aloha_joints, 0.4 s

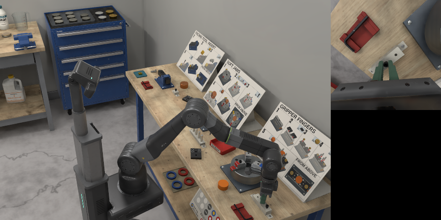R joints 47 49 55 0 76 0, 439 -509 945, -1 0 -100, 74 68 0, 12. Torso joints 405. Base. Camera -543 -1204 2168, 46 69 -56, 84 -54 1
[0.826, 0.858, 0.954, -0.005, 1.334, 0.001, 0.11, 0.405, 0.000, 0.000, 0.000]

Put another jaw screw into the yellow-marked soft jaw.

[0.820, 0.819, 0.911, -0.004, 1.409, -0.389, 0.00, 0.405, 0.000, 0.000, 0.000]
